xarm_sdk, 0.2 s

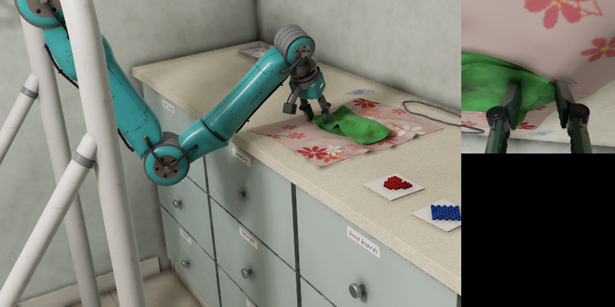R 875 -127 25, 39 22 -89, -50 87 0, 36. Camera 35 -1389 600, 39 83 -40, 89 -46 -9
arm.set_servo_cartesian([874.8, -126.7, 25.0, -179.8, 26.6, -150.2])
arm.set_gripper_position(318)

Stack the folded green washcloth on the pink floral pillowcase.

arm.set_servo_cartesian([876.2, -129.0, 23.8, -179.9, 26.6, -150.3])
arm.set_gripper_position(159)
